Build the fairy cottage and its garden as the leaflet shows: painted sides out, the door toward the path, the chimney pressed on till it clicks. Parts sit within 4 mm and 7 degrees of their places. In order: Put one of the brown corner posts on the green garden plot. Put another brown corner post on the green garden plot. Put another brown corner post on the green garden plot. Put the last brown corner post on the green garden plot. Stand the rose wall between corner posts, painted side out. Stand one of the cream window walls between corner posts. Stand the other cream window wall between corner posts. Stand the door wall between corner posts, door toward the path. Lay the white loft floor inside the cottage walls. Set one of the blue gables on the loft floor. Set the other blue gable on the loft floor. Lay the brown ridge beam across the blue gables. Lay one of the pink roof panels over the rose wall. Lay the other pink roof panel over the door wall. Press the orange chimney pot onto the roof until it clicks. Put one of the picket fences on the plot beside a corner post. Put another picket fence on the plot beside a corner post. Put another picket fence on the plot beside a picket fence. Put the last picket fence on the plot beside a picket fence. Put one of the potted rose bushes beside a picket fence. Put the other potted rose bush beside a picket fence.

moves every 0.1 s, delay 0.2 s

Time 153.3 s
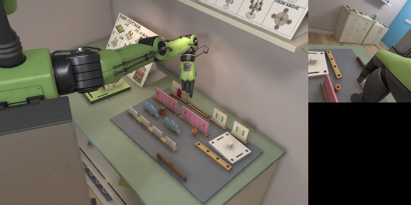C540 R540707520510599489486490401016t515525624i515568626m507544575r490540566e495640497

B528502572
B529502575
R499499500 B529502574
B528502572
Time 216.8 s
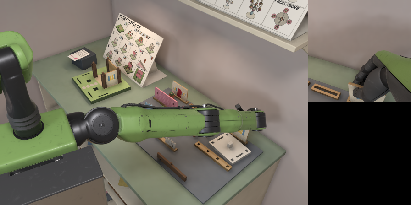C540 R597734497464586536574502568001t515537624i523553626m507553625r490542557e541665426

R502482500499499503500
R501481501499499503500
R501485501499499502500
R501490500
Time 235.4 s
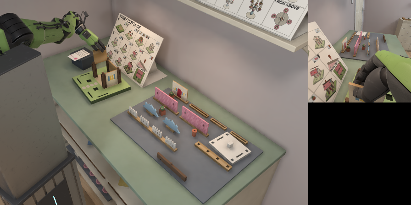C540 R429710619544586525556496417001t514537624i523553625m506552625r490543556e394653558

hold
R499504500e500504500
R499512500e500512500
R500520500e500519500
R500525500e499522500
R500527500e499523500
R500525500e499523500
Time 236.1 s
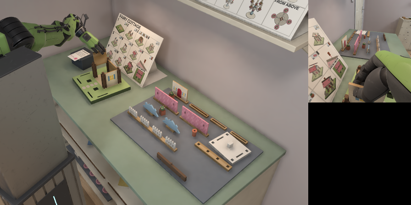C540 R429715619544586525556496417001t514537624i523553625m506552625r490543556e393658557

R500523500e500522500
R500522501e500522500
R500519501e501521500
R500511501e501516501
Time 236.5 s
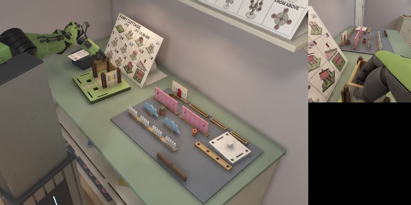C540 R429726619543586525556496417001t514537624i523553625m506552625r490543556e393668557

hold
hold
hold
hold
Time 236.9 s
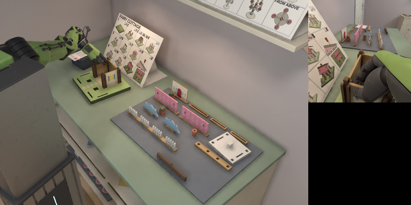C540 R429731619544586525556496417001t514537624i523553625m506552625r490543556e394675558

hold
Rt500508498i500496499m500495498
Rt500501500i500499500m500499500
Rt500499500i500502500m500501500
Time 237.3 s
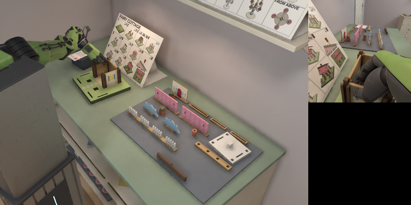C540 R429731619544586525556496417001t514536624i523553625m506552625r490543556e394674558

Rt500498500i500503500m500503500
Rt500497499i500504499m500504499
Rt500494500i500508500m500509500r500499502
Rt501496500r500499505
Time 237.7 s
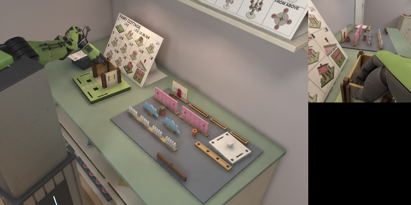C540 R429731619544586525556496417006t514534624i524555625m506555625r490543556e394674558

Ri500505500r500499505
Ri500502500m500502500r500499505
Rr500499505
R499498499r500499504
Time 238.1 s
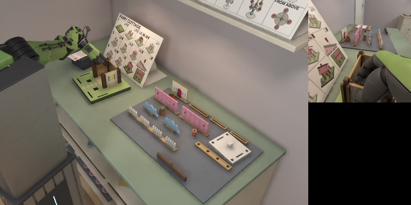C540 R429731619544586525556496417018t515530624i524563625m506563625r490542561e394674558

R498492499499501499500
R497486498498501499500r500499501
R496482498498501499500
R494482500498499499500t500496500i500505500m500505500
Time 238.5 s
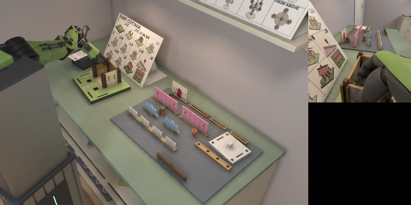C540 R429729619544586524555495417019t515529624i524563625m506564625r490541566e394674558

R493483505498495501500
R492484511498490502500
R491483514498486503500
R489482516497484503500
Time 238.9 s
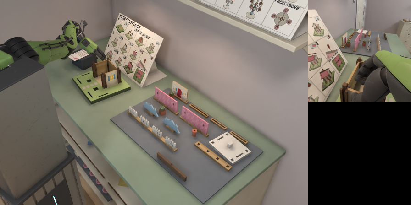C540 R426722620543587523559492420027t515526624i524568625m506568625r490540566e396674558

R488480516497482502500
R486479516497481502500
R485478515497481501500
R485478513497481501500
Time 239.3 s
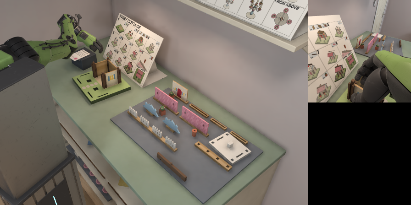C540 R421714627534590529577492437028t515526624i524568625m506569625r490540566e398673557

R485478511496481500500
R484477510496481499500
R483478508496481498500
R483478506496481498500
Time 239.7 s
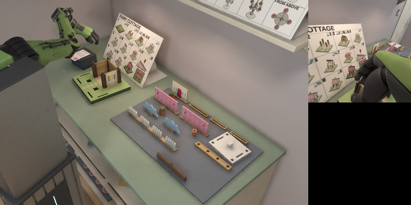C540 R414705633524592532592489461028t515526624i524568625m506569625r490540566e401672557

R483478505496482497500
R483479504496482496500
R482481502496482496500
R482483501495482496500
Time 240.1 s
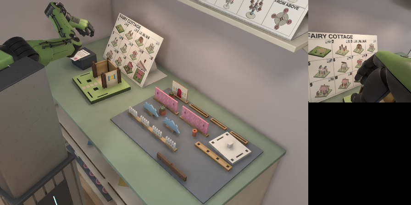C540 R407695635519593532598484488028t515526624i524568625m506569625r490540566e404671557

R482483499495482495500
R482483498495482494500
R482483496495483494500
R482485495494483494500
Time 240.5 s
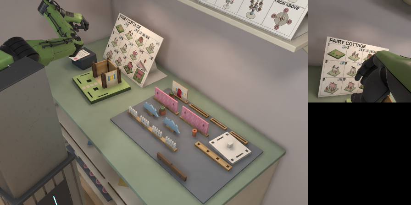C540 R399688635518594530596477516028t515526624i524568625m506569625r490540566e405670557

R482487495494483493500
R482489494494483493500
R482490493494483493500
R483491492493484492500
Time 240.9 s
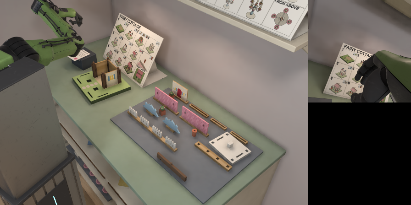C540 R392682633520594527586470541028t515526624i524568625m506569625r490540566e407669557

R483492492493484492500
R483494492493484492500
R483497492492485492500
R483499491491485492500
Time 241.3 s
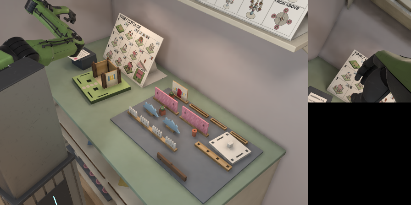C540 R385678629525594523569466564028t515526624i524568625m506569625r490540566e407670556

R483499491492485492500
R484499491492485492500
R485500491492485492500
R484502491491485492500
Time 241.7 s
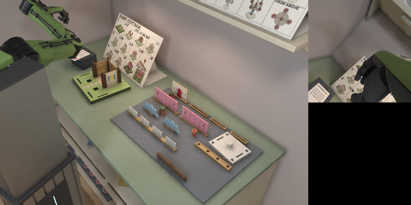C540 R378678625531593518549468581028t515526624i524568625m506569625r490540566e405671556

R484503491491485492500
R484504491491485492500
R485503492491485491500
R485502492492485491500
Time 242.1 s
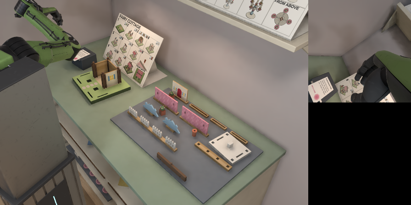C540 R372678621539591514526474593028t515526624i524568625m506569625r490540566e402674556

R485502492493485492500
R486502492493487492500
R488501493494488493500
R491500495496491495500
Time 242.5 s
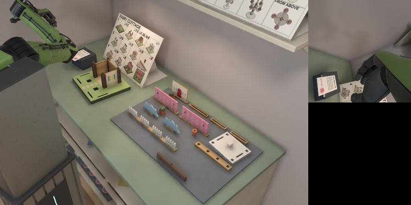C540 R366679618548587513502484599028t515526624i524568625m506569625r490540566e398677555

R493500496497493496500
R496500498498496498500
R498500499499498499500
hold
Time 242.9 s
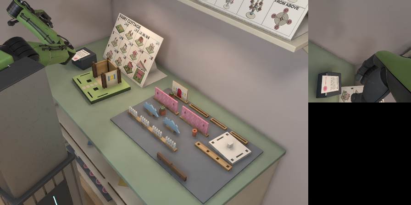C540 R363680616553584515488490599028t515526624i524568625m506569625r490540566e395679555

hold
hold
B500500495
B500500487
B500500476
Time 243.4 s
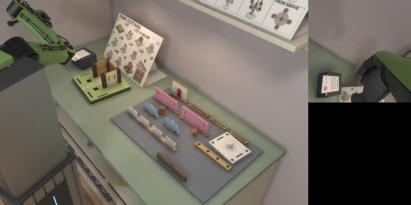C540 R363680616553584515487491599028t515526624i524568625m506569625r490540566e395679555

B500500466
R502500500 B500500457
B500500449
R501499500500501500500 B500500441
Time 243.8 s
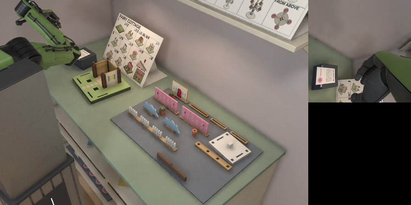C540 R376680616554584511495491599028t515526624i524568625m506569625r490540566e402679553

B500500434
B500500428
R500500499 B500500423
B500500421
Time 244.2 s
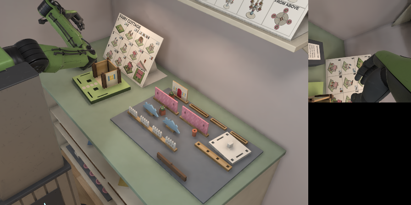C540 R409679613555584500514491599028t515526624i524568625m506569625r490540566e422679546

R500500499 B500500419
B500500418
B500500418
B500500419
